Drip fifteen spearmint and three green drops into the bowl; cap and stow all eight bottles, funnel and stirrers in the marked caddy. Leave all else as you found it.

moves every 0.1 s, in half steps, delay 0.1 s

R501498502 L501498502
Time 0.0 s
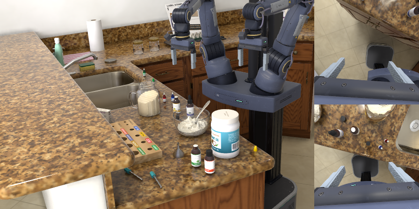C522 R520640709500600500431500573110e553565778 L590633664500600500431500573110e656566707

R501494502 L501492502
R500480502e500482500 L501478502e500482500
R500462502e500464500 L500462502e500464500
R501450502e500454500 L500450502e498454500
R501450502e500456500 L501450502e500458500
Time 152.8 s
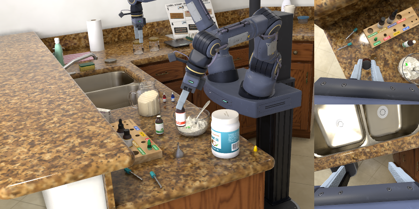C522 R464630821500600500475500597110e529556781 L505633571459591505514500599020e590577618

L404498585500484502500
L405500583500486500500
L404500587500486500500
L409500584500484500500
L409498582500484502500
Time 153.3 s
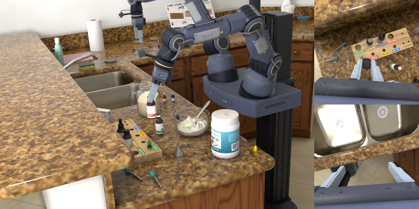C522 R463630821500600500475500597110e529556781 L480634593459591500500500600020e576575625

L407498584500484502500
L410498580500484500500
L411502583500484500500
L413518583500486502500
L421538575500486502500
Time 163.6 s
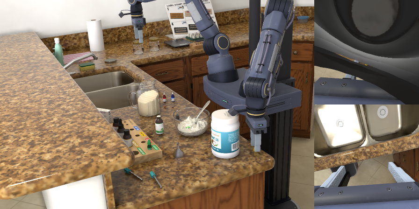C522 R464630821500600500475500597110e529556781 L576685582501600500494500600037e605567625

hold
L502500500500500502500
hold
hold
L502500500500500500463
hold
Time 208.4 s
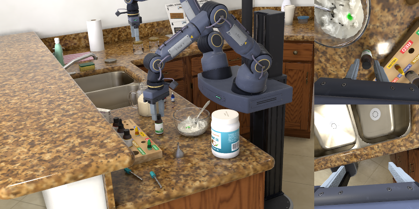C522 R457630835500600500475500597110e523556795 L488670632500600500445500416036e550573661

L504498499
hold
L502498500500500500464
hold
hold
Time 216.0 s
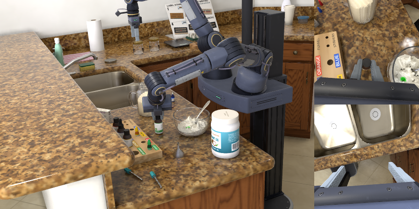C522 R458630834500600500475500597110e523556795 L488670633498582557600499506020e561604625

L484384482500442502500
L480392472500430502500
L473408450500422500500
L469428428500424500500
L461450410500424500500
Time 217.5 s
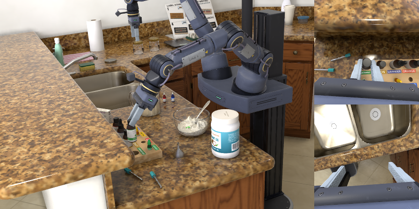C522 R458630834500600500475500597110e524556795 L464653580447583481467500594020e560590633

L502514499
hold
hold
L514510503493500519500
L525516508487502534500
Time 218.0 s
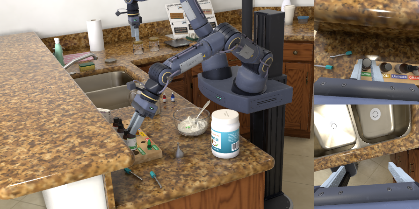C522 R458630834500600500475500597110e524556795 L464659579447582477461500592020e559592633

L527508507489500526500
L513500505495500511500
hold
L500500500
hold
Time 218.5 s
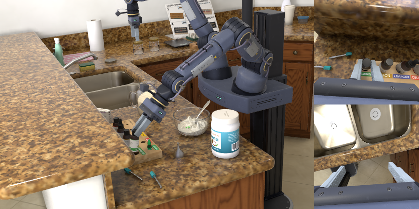C522 R457630834500600500475500597110e523556795 L467661580435571473461500592020e568587631

hold
hold
L502500500
L498506500
L498508500
L500508500
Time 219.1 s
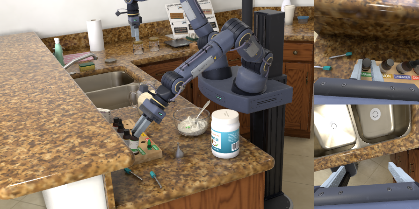C522 R458630834500600500475500597110e523556795 L467662579435571473461500592020e567587630

L504506501
L508504502
L510504502
L508506502
L504504501503500497500
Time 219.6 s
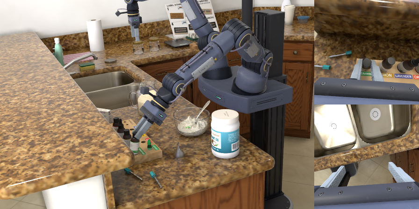C522 R458630834500600500475500597110e523556795 L468664580435571473461500592020e568588630

L498500500504500491500
L495500497505500487500
L495500497505500487500
L494500499505500489500
L494500499504500491500
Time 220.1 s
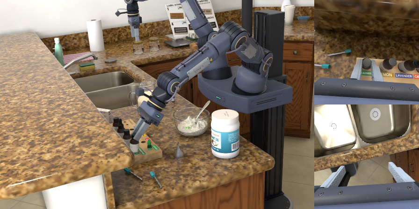C522 R458630834500600500475500597110e523556795 L466665579442578476461499592020e564590631

L494502499504500491500
L497504497504500491500
L499506498
L500506500500500498500
L500504500
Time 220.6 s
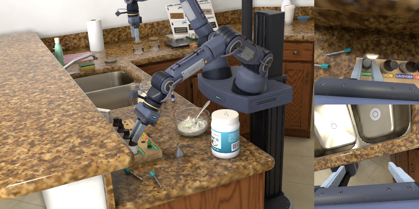C522 R458630834500600500475500597110e523556795 L465667578447582479461499592020e559594631

hold
hold
hold
L502500500500500500518
hold
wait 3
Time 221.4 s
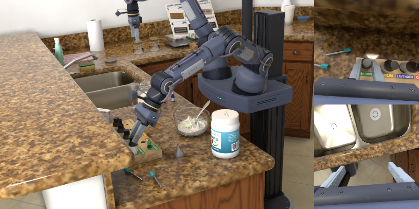C522 R458630834500600500475500597110e523556795 L465667578448583479461499592031e559595631

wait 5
L501496502
hold
hold
hold
R492512451499486506460 L537468516503498497500
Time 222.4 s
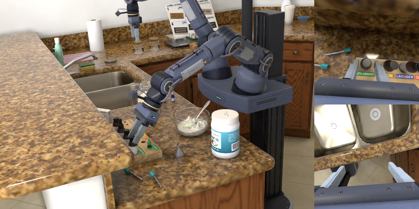C522 R458630834500600500475500597110e523556795 L465667578448583479461499592038e559594631

R481526402498472510460 L572440533504496491500
R479534377495466511460 L594430542506494485500
R479538377495468511500 L598444552509494480500
R477540372493466511460 L603448557510492476500
R477538372493466511460e493500469 L607450560511492474500
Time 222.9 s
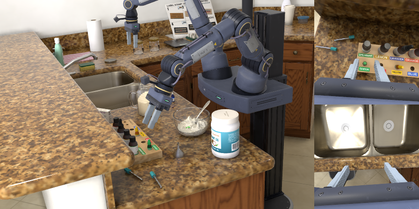C522 R453637812493600497455500589082e528554792 L481655587457588481457499591038e570577637

R480536375491466510470e488502466 L609454560513492474500
R483534380491466510500 L607458560512492476500
R479532379491466510500 L609458560513492474500
R476532376491466510500 L610454563513492474500
R474532374490466508500 L610454563515492475500
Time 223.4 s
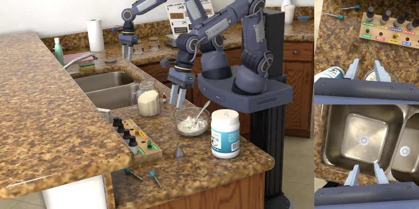C522 R447647779487598488430500571037e525555784 L508644602477597487451500587038e585562649

R477532372490466508500 L610454563514492477500
R477534377488468507500 L608452562514492477500
R479536379488468507500e458532454 L599452558514492477500
R478538381488466505500 L562468538
R479538379488466505500 L525488517504498493500
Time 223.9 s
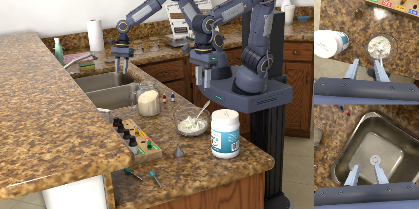C522 R441656746487596475412500547037e516561774 L535632617498600498445501583038e602554659

R479536379488466505500 L505498503
R479534377486466505500
R477534377487466503500
R477534381487468503500
R478538381487468503500
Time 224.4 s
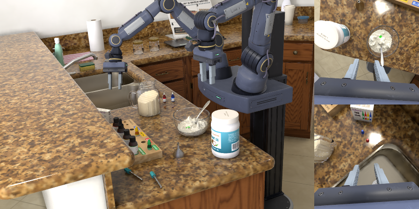C522 R435666714493592462402500518037e503574762 L538630619501600499444501583038e603554660

R482540392487470501500e457592448
R489542415490478499500
R493540438494486500500
R498524467
R501508490
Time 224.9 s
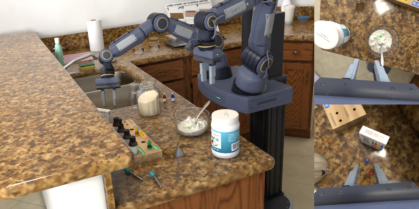C522 R431677688503589454400501495037e493595750 L538630619501600500444501583038e603554660

hold
hold
hold
hold
R499498504
R499498506
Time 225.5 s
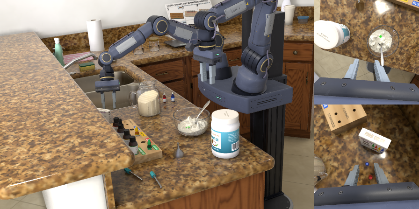C522 R431678686503588453400500494037e493597750 L538630619501600500444501583038e603554660

hold
hold
hold
R501512494
R501526486
R503534480
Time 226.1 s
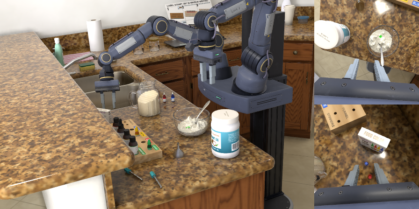C522 R430679686503588453400500494037e492598749 L538630619501600500444501583038e603554660

R502532482
R502520490
hold
hold
hold
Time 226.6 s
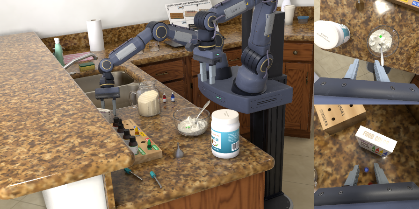C522 R430686682503588453400500494037e491603747 L538630619501600500444501583038e603554660

R501498502500500500463
hold
hold
hold
hold
hold
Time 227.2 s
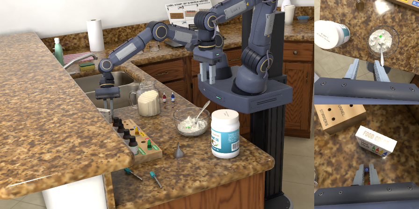C522 R430686682503589454400500494011e491603747 L538630619501600500444501583038e603554660

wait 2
R513450507500488500500
R524402512500474500500
R533376517500460500500
R543380519500452500500
R550388523500448500500
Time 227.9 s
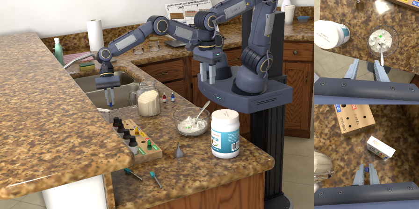C522 R434670684510589455402500478011e493596750 L539630619501600500444501583038e603554660

R559392529500448500500
R578414536500446498500
R594438542500442498500e534440519
R608466548500442498500e541436525
R614484556500444500500e545434534
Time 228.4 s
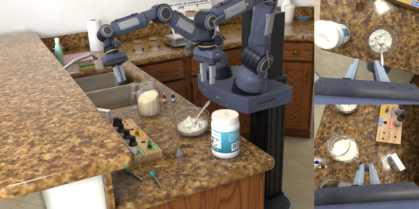C522 R452646692530589464423500436011e499582755 L538630619501600500444501583038e603554660

R617496558500446500500e544440538
R619500561500446498500e544444538
R619500561500446498500e545450536
R615502558500446498500
R612518555502446500500
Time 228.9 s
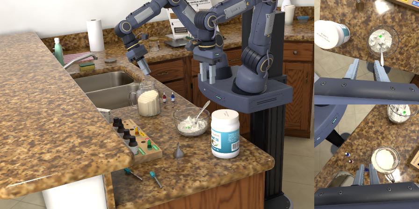C522 R481644706543588482462500407011e511566765 L538630619501600500444501583038e603554660

R598540552502448500500
R579566545500448500500
R555582535500454500500
R535580523500468498500
R523566516500480500500
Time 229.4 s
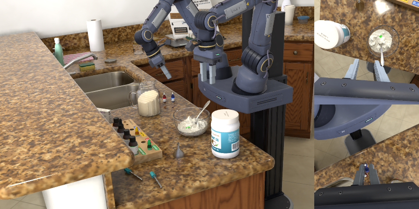C522 R504657718546589504508500400011e516562769 L538630619501600500444501583038e603554660

R510538509e494510482
R505514505
R501500502
hold
hold
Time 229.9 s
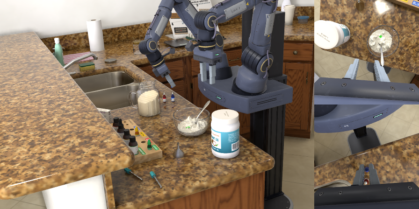C522 R507667720546589508517500401011e514564765 L538630619501600500444501583038e603554660

R502504500
R504510501502500500500
R504510501
hold
hold
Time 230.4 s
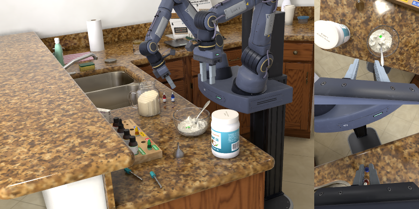C522 R507668720546588509517501401011e513565764 L538630619501600500444501583038e603554660

hold
R501502502
R501506502
R501510502
R501510502
R501510502
R501512504
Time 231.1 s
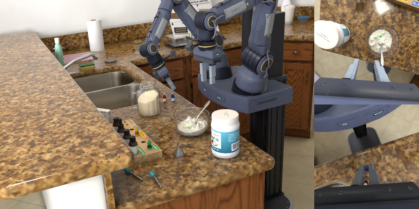C522 R507670720546588509517501401011e513566763 L538630619501600500444501583038e603554660

R500512502
R500510502
R502510500
R501510502
R501510502
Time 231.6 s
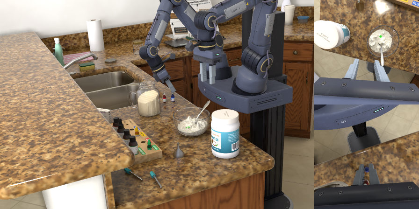C522 R507673720546588509517501401011e511567762 L538630619501600500444501583038e603554660

R501508502
R501510502
R501510502
R501498502
hold
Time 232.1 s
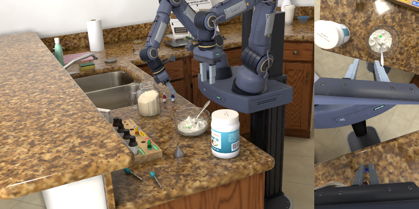C522 R507675720546588509517501401011e510568761 L538630619501600500444501583038e603554660

R501500502
hold
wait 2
R501500502500500500518
R501498502
hold
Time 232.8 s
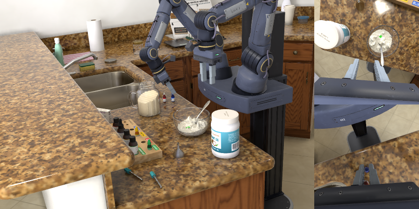C522 R507675720546588509517501401011e510568762 L538630619501600500444501583038e603554660

hold
hold
hold
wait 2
R501500496500544508500
R498502491499588518500
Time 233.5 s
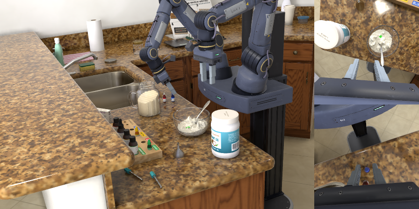C522 R507675720546588509517501401029e510568762 L538630619501600500444501583038e603554660

R498500493503610521500
R497500495507610520500e558458515
R495502497512610519500
R494502499516610517500
R496500501519608513500
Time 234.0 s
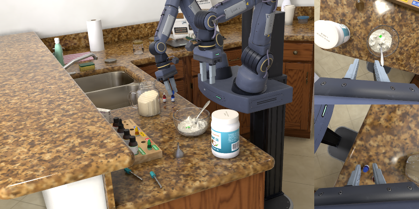C522 R506676718523595481432501427029e523558767 L538630619501600500444501583038e603554660

R495500503520610509500e585486441
R498502508522610503500
R500502508523612500500
R502502509524610496500e577522416
R502500507520604493500e568528420
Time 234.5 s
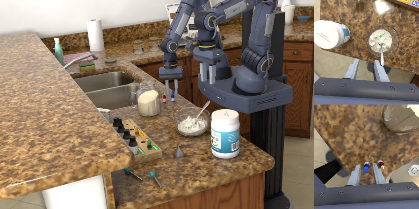C522 R505677718500599490402502518029e543556753 L539630619501600500444501583038e603554660

R503498505514568495500
hold
hold
hold
hold
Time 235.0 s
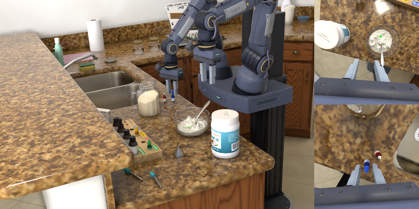C522 R505677719500600500422500563029e553560742 L538630619501600500444501583038e603554660

hold
R501500502
R503502503
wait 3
R500498502500500500471
hold
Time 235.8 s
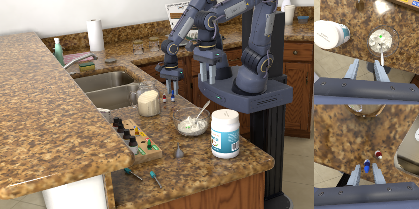C522 R505677719500600500422500562029e553560742 L538630619501600500444501583038e603554660

hold
hold
hold
hold
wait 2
R501500502498522500500
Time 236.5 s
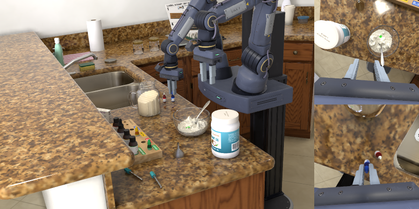C522 R505677719501600500422500562011e552560741 L538630619501600500444501583038e603554660

R501504502500560500500
R501506502500588500500
R503506503500600500500
R503506503500598500500
R503506503500600500500
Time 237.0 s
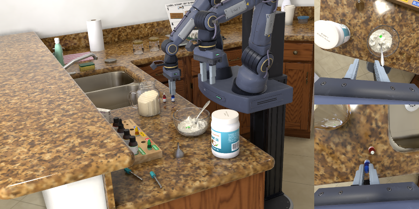C522 R505677719500600500474500597011e557563737 L539630619501600500444501583038e603554660

R501506502500600500500
R501506502500600500500
R501506502498598500500
R503504503498602500500
R503504503500596498500
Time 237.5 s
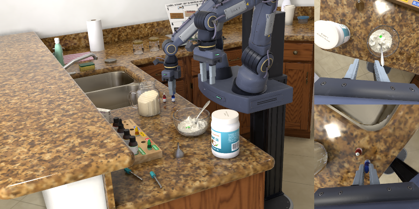C522 R505677719500600500559500580011e565569729 L538630619501600500444501583038e603554660

R503504503500558498500
R501504504500524500500
hold
R501504502
R501504502500500500518
